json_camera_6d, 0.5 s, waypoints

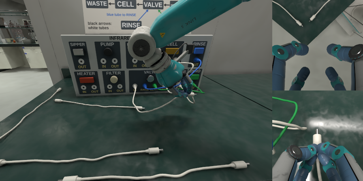R 165 3 377, 70 58 41, -38 79 -48, 2, tips 0 -6 123, 6 0 124, 0 9 123, -10 0 124. L -319 -109 99, 0 90 44, 100 -3 7, 40, tips 0 27 123, 27 0 123, 0 -27 123, -27 0 123. Base. Head -5 26. Camera 276, 0 -90 -44
{"right": {"position": [0.165, 0.003, 0.377], "rotation": [0.607, -0.176, -0.775, -0.380, 0.792, -0.477], "gripper": 0.002, "thumb": [0.000, -0.006, 0.123], "index": [0.006, 0.000, 0.124], "middle": [0.000, 0.009, 0.123], "ring": [-0.010, 0.000, 0.124]}, "left": {"position": [-0.319, -0.109, 0.099], "rotation": [-0.079, -0.434, 0.897, 0.997, -0.034, 0.071], "gripper": 0.040, "thumb": [0.000, 0.027, 0.123], "index": [0.027, 0.000, 0.123], "middle": [0.000, -0.027, 0.123], "ring": [-0.027, 0.000, 0.123]}, "base": [0.000, 0.000, 0.000], "head": [-0.079, 0.451]}

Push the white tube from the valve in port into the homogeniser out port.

{"right": {"position": [0.123, -0.057, 0.384], "rotation": [0.828, -0.373, -0.419, 0.120, 0.847, -0.518], "gripper": 0.000, "thumb": [0.000, 0.000, 0.119], "index": [-0.005, 0.000, 0.118], "middle": [0.000, 0.000, 0.118], "ring": [0.000, 0.000, 0.119]}, "left": {"position": [-0.319, -0.110, 0.099], "rotation": [-0.079, -0.435, 0.897, 0.997, -0.034, 0.071], "gripper": 0.041, "thumb": [0.000, 0.027, 0.123], "index": [0.027, 0.000, 0.123], "middle": [0.000, -0.027, 0.123], "ring": [-0.027, 0.000, 0.123]}, "base": [0.000, 0.000, 0.000], "head": [-0.081, 0.450]}
